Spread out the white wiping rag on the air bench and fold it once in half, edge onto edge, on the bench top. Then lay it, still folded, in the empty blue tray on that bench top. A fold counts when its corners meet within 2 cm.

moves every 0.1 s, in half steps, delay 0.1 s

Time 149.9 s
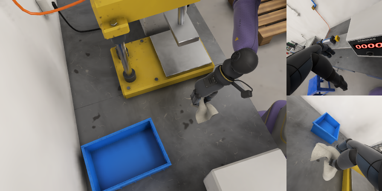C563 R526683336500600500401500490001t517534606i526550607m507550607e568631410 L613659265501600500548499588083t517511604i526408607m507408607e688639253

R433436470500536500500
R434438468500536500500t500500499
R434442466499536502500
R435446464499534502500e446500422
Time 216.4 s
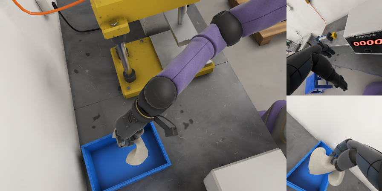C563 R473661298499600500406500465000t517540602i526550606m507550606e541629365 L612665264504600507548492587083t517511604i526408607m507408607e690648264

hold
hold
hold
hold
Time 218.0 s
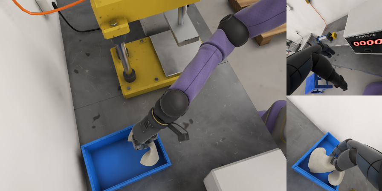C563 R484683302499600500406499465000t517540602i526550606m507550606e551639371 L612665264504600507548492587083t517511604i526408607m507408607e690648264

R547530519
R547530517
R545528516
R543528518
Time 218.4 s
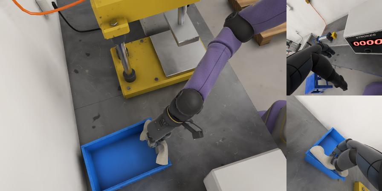C563 R493691306499600500406500466000t517540602i526550606m507550606e557642378 L612665264504600507548492587083t517511604i526408607m507408607e690648264

R543530516
R543530516
R543530518
R545526518e522506525
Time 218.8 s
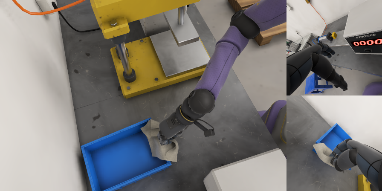C563 R502698309500600500406500466000t517540602i526550606m507550606e563646382 L612665264504600507548492587083t517511604i526408607m507408607e690648264

R547524517e524506525
R547520517
R549516519
R551508520
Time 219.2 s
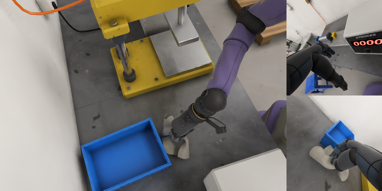C563 R512703313500600500406500466000t517540602i526550606m507550606e569647388 L612665264504600507548492587083t517511604i526408607m507408607e690648264

R553504520
R553502520
R553502520
R553502520500498500500
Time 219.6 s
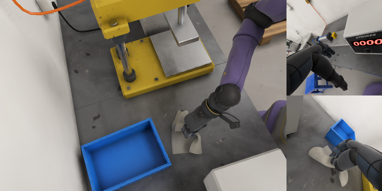C563 R524704317499600500406500466000t517540602i526550606m507550606e577648394 L612665264504600507548492587083t517511604i526408607m507408607e690648264

R555502521
R555500521
R549500519
R530500512
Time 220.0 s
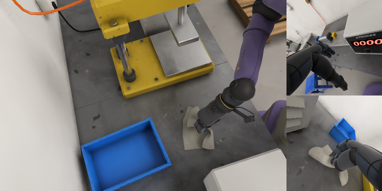C563 R534705321500600500406500465000t517540602i526550606m507550606e585648399 L612665264504600507548492587083t517511604i526408607m507408607e690648264

hold
hold
hold
hold
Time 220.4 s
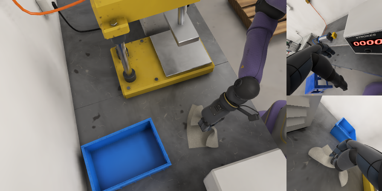C563 R536705322500600500406500465000t517540602i526550606m507550606e586648400 L612665264504600507548492587083t517511604i526408607m507408607e690648264

hold
R513496499500516500500
R523496500500530500500
R528496497500534500500
R525498498500534500500e539522469
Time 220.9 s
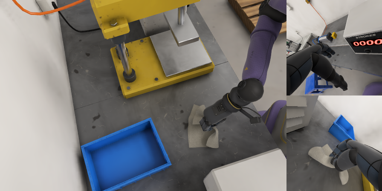C563 R538705321500600500402500479000t517540602i526550606m507550606e593652395 L612665264504600507548492587083t517511604i526408607m507408607e690648264

R525498498500534500500
R525498498500534500500
R525498498500534500500e525516467
R523496498500532500500e508510477
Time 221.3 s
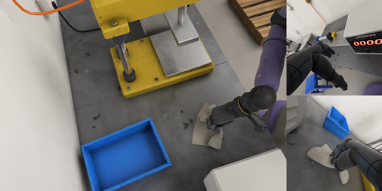C563 R544705321500600500400500505000t517540602i526550606m507550606e600656388 L612665264504600507548492587083t517511604i526408607m507408607e690648264

R515496500500520500500e500504485
hold
hold
hold
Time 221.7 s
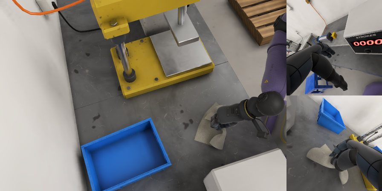C563 R546704320500600500401501517000t517540602i526550606m507550606e600656386 L612665264504600507548492587083t517511604i526408607m507408607e690648264

R502498501
hold
R503498503501498502500
R504498516500486508500
R504500526500474515500
R506500531499468518500
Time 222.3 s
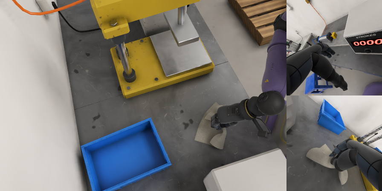C563 R546705322496600500401496510000t517540602i526550606m507550606e600654392 L612665264504600507548492587083t517511604i526408607m507408607e690648264

R509500529499468518500
R511504528499472518500
R514508526499476518500
R521512524497482518500
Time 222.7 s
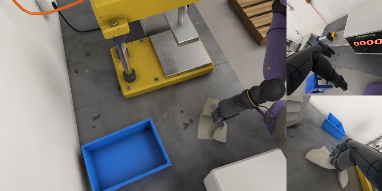C563 R547706328483598498402482488000t517540602i526550606m507550606e601647404 L612665264504600507548492587083t517511604i526408607m507408607e690648264

R527516522497488520500e523486523
R530518518497492520500
R527518515495492517500
R518510509497496512500
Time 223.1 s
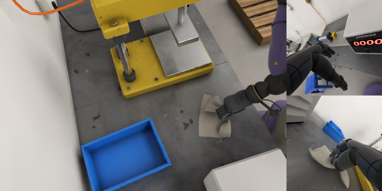C563 R552710332469595494407469479000t517540602i526550606m507550606e606645408 L612665264504600507548492587083t517511604i526408607m507408607e690648264

hold
hold
hold
hold
